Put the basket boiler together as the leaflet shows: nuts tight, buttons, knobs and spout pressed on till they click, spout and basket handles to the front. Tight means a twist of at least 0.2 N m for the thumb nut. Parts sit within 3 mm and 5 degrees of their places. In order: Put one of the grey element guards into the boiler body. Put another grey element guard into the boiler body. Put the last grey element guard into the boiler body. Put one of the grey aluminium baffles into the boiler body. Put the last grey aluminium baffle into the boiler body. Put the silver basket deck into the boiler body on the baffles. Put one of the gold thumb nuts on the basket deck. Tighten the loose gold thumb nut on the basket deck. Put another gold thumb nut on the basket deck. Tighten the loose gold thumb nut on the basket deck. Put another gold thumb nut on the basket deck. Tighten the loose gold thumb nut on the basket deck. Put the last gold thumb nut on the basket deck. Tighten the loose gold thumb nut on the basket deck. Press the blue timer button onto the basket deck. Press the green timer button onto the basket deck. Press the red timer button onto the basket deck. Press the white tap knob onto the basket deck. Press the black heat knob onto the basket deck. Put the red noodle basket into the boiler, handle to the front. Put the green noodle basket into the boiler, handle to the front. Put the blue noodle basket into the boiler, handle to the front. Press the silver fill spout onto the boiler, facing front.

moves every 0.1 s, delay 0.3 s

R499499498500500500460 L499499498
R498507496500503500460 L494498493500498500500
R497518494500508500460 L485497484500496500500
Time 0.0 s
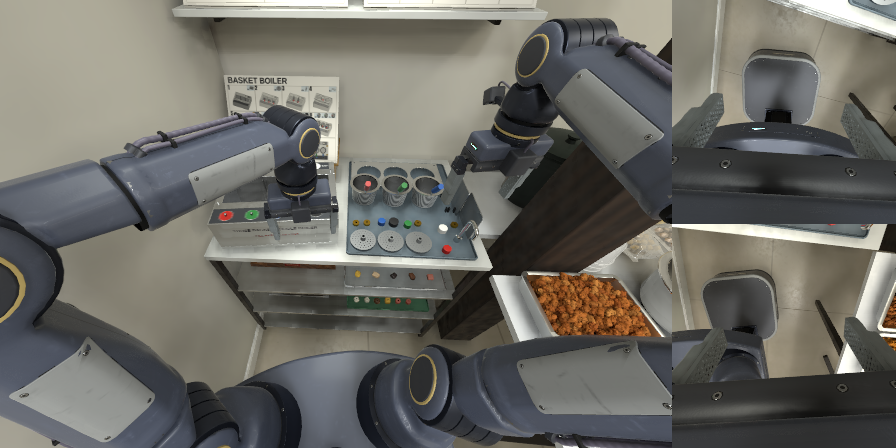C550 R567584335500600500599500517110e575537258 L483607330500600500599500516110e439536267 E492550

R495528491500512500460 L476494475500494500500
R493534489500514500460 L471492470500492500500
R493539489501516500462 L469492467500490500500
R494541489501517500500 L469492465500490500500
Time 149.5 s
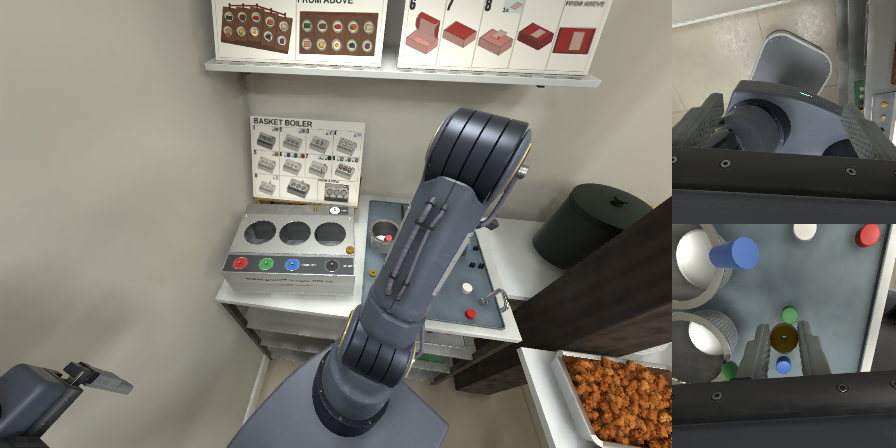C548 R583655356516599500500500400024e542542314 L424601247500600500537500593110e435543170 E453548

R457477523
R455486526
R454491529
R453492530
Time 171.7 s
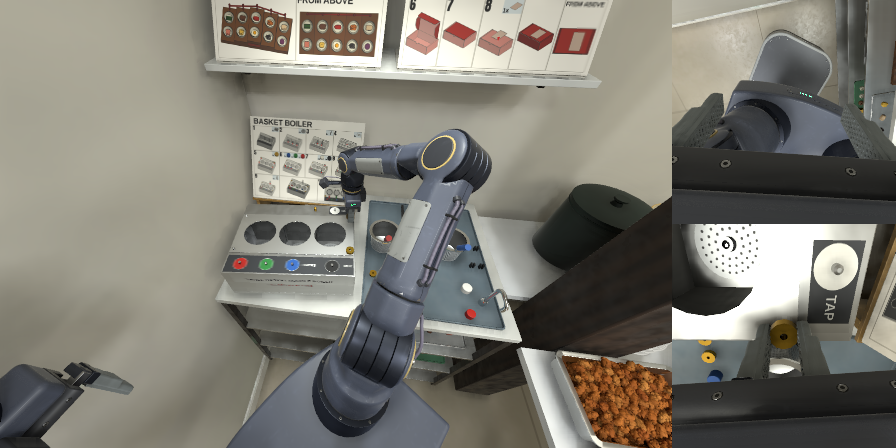C548 R512656395500600500502500600023e550561338 L424601247500600500537500593110e436543170 E453548

R499500499500557501500
R499501499500557500500e493496500
R499500499500558500500
R499500499500558500500
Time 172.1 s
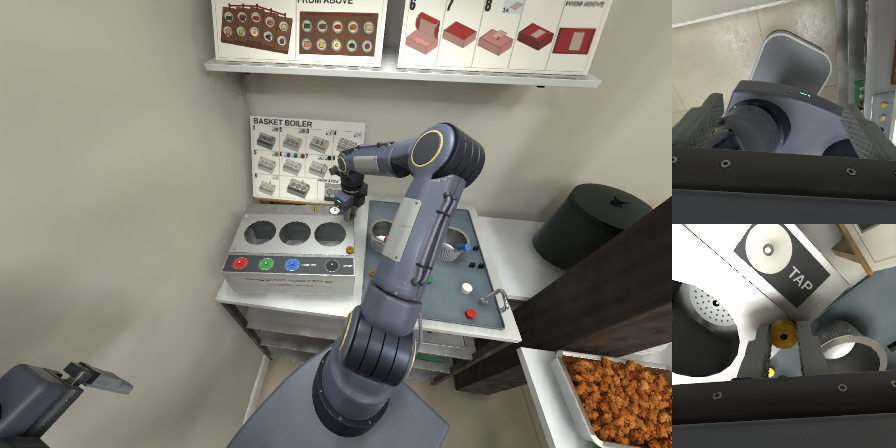C548 R511657395500600500575500566023e545558337 L424601247500600500537500593110e436543170 E453548

R499500499500557500500
R499500499500558500500
R499500499500558500500
R500500499500557500500e494498499
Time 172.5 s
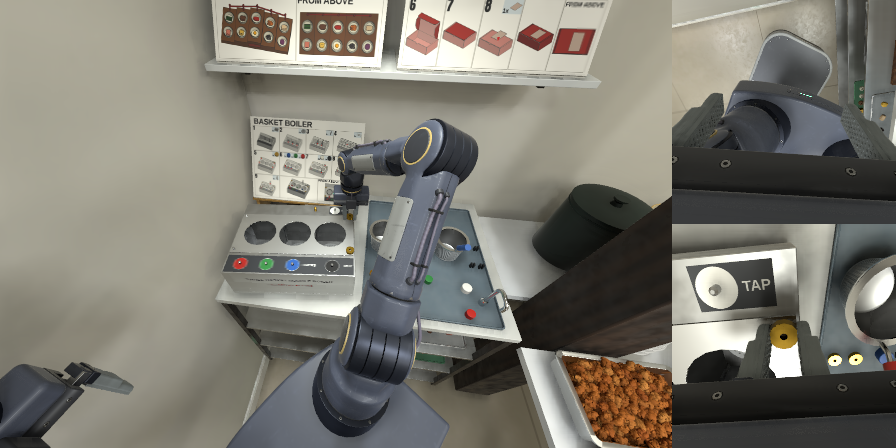C548 R511657395500600500599500489023e542557336 L424601247500600500537500593110e436543170 E453548

R500500499500557500500
R500500499500557500500
R500500498500558500500
R500500498500557500515
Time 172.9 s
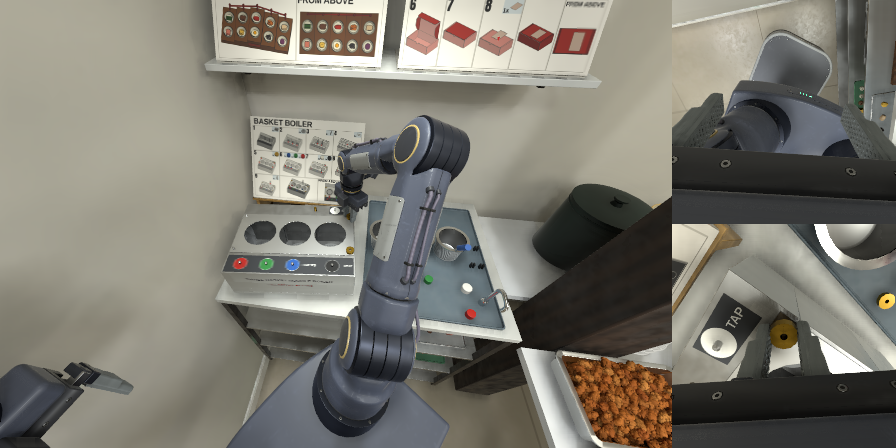C548 R511657395500600500558500419023e538555336 L424601247500600500537500593110e436543170 E453548

R501500498500557500510
R501501497500550500500e495498499
R501500497500511500500
R501499499500469500500
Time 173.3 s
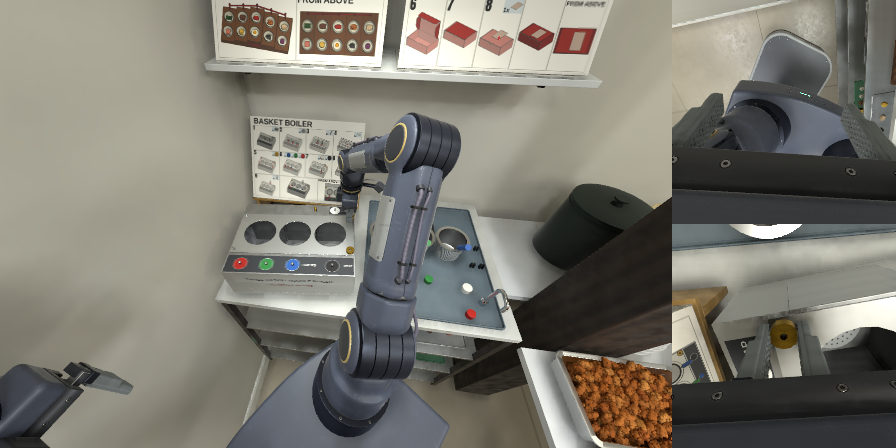C548 R511657395500600500478500402023e534553335 L424601247500600500537500593110e436543169 E453548

R501499499501447500500
R500499499500444500500
R500499499500442500500
R500499500500443500500e512505502
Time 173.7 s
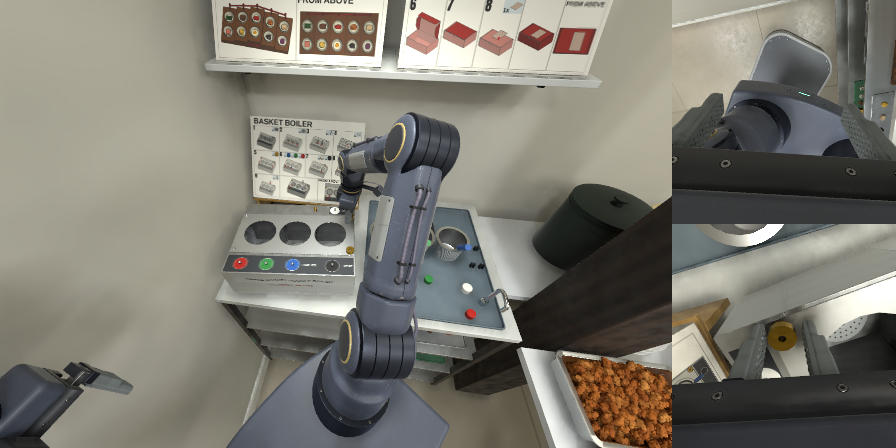C548 R511657395500600500480500402033e533553335 L424601247500600500537500593110e436543170 E453548

R501499499500442500500
R501498499500443500500
R500498499500444500500
R500499499500443500500
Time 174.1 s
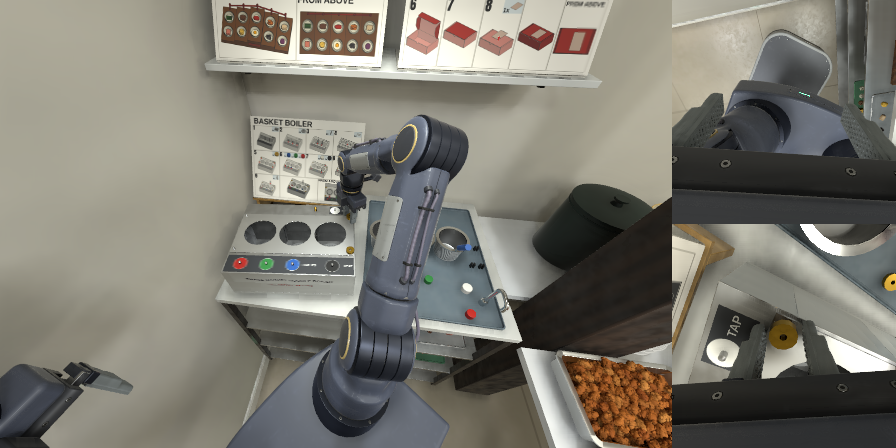C548 R511657395500600500560500420033e537554336 L424601247500600500537500593110e436543170 E453548

R500499499500444500500e511505501
R500499499500442500500
R501499499500443500500
R500499499500442500500
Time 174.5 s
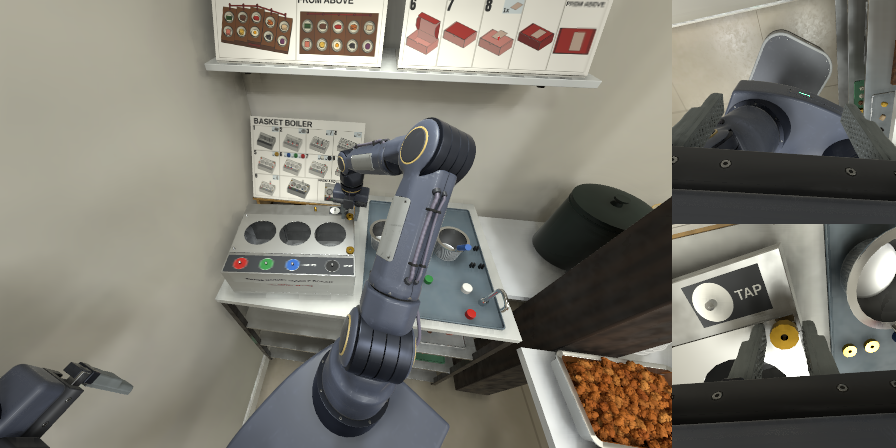C548 R511657395500600500599500490033e541556336 L424601247500600500537500593110e436543170 E453548

R500499498500442500500
R500499499500443500500e512507502
R500499499500444500500
R501499499500443500480
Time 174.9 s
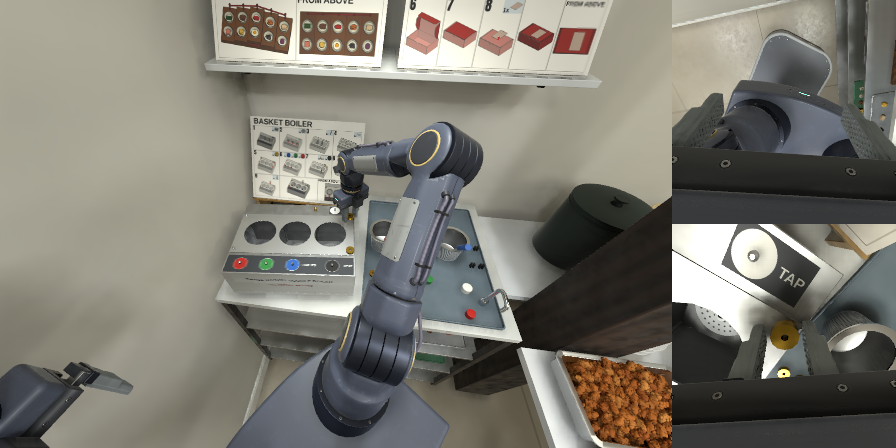C548 R511657395500600500574500568033e545558337 L424601247500600500537500593110e436543170 E453548

R500499499500444500500
R500499499500452500500
R500499499500490500500e504503500
R500499499500531500500
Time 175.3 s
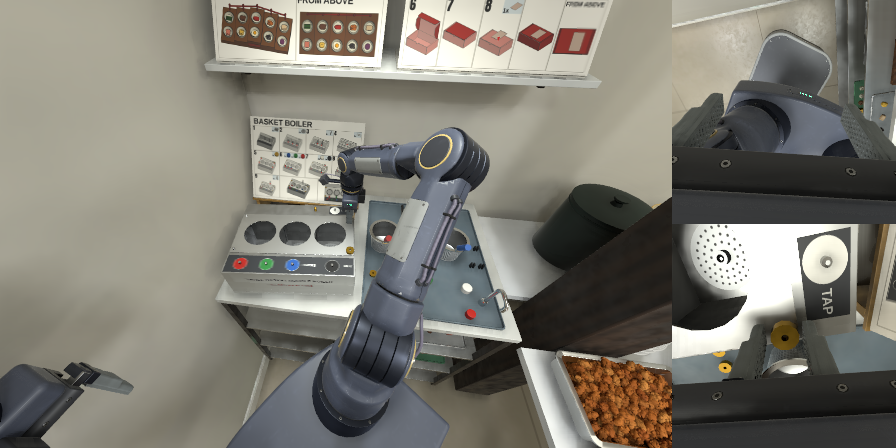C548 R511657395500600500499500600033e549561338 L424601247500600500537500593110e436543169 E453548

R500499498500553500500
R500499498500557500500
R501499498500558500500
R501499498500558500500e492494498
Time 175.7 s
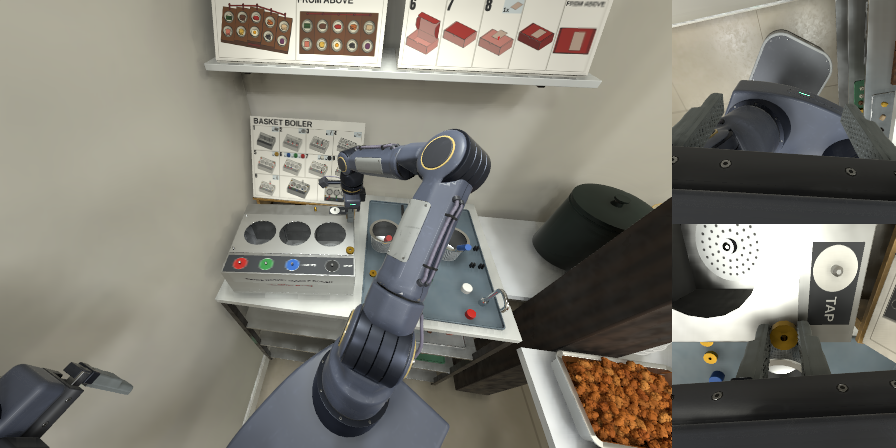C548 R511657395500600500502500600023e550562338 L424601247500600500537500593110e436543169 E453548

R500499498500557500500
R500499498500556500500
R500499498500557500500
R500500498500558500500e492496499
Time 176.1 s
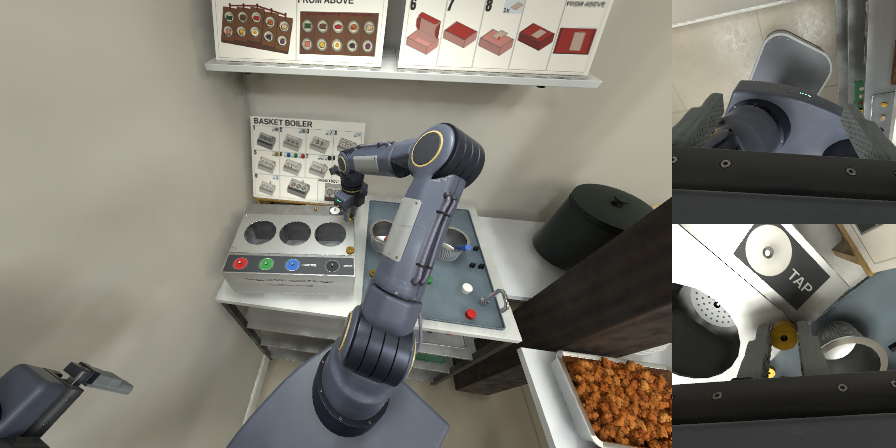C548 R511657395500600500576500565023e546559337 L424601247500600500537500593110e436543169 E453548

R500500498500557500500
R500500498500558500500
R500499498500556500500
R500499498500557500500
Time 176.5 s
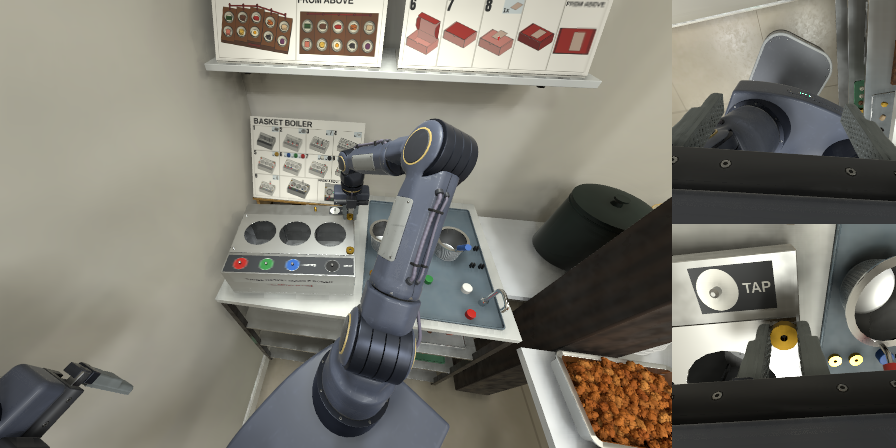C548 R511657395500600500600500499023e542557336 L424601247500600500537500593110e436543169 E453548

R500499498500557500500e493497499
R500499498500557500500
R499499498500557500500
R499499498500557500515
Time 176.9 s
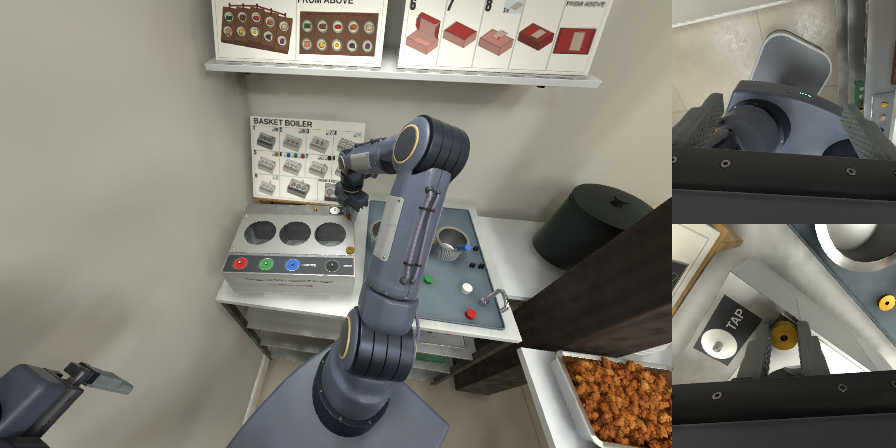C548 R511657395500600500558500419023e537554335 L424601247500600500537500593110e436543169 E453548

R499499498500558500510
R499499498500549500500e494498500
R499499498500510500500
R500499499500468500500
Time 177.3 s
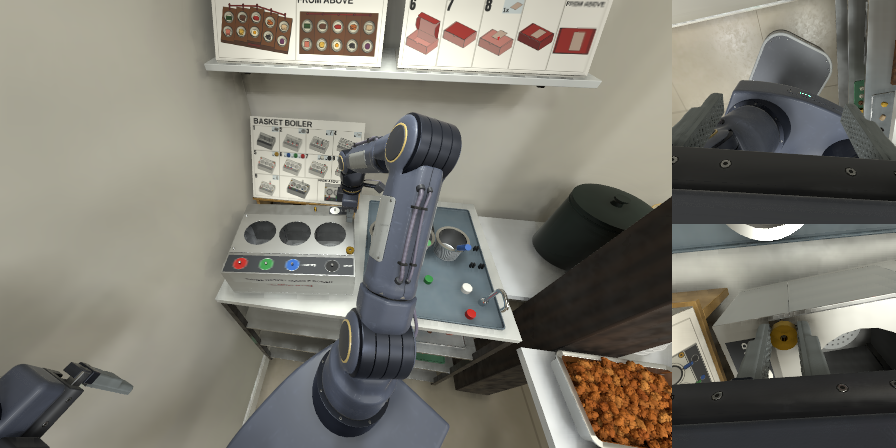C548 R511657395500600500478500403023e534553335 L424601247500600500537500593110e436543169 E453548

R501500499500447500500
R501500500500442500500
R501499499500442500500e511505501
R500499499500443500500
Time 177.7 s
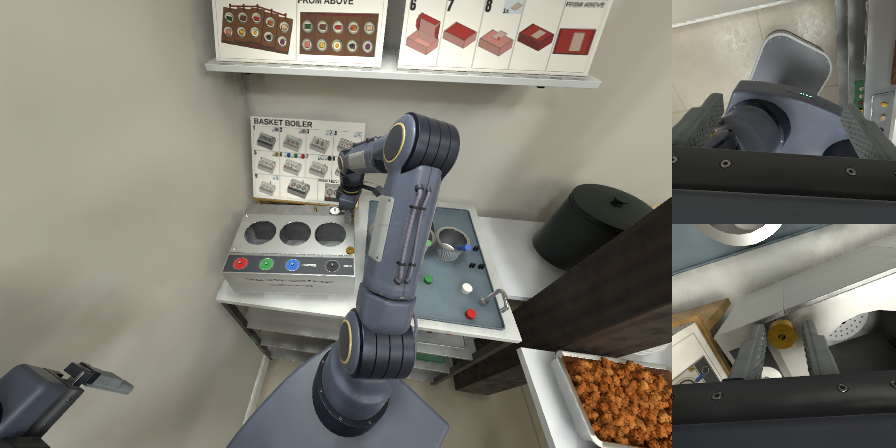C548 R511657395500600500480500402033e533553335 L424601247500600500537500593110e436543170 E453548

R500499499500443500500
R500499499500443500500
R500499499500443500500
R501499499500443500500e512505502
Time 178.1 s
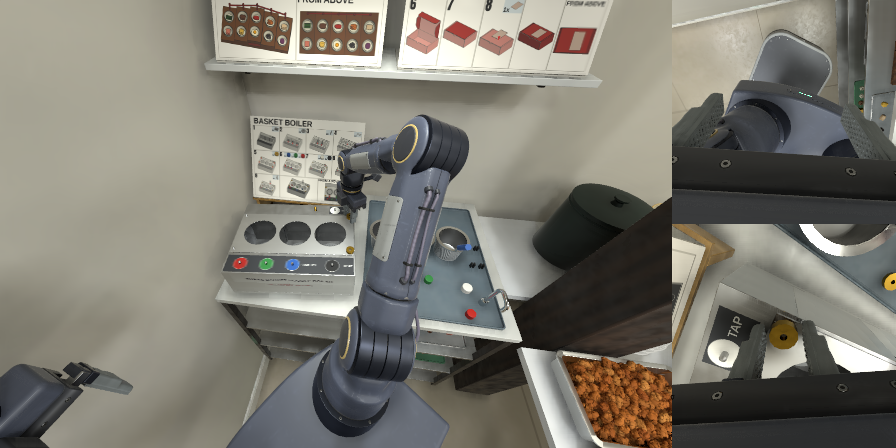C548 R511657395500600500559500420033e537554336 L424601247500600500537500593110e436543170 E453548

R501499498500442500500
R501499498500444500500
R500500498500443500500
R500500499500444500500
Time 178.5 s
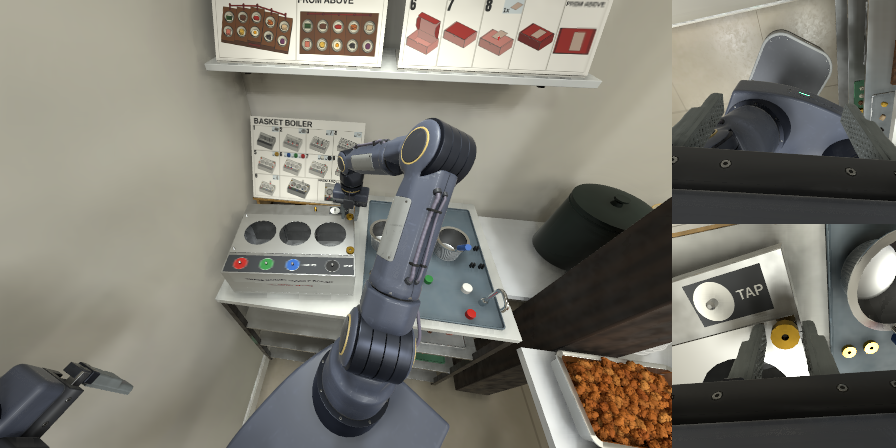C548 R511657395500600500600500490033e541556336 L424601247500600500537500593110e436544170 E453548

R500499499500444500500e512507502
R501499499500442500500
R501499499500444500500
R500500499500442500480
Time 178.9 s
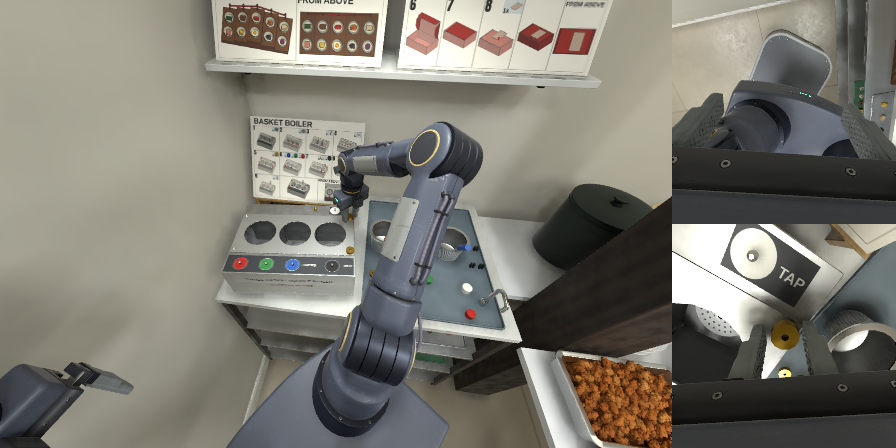C548 R511657395500600500581500558033e544558337 L424601247500600500537500593110e436543170 E453548

R499499499500443500500
R500499499500446500500e511509502
R500499499500466500500
hold
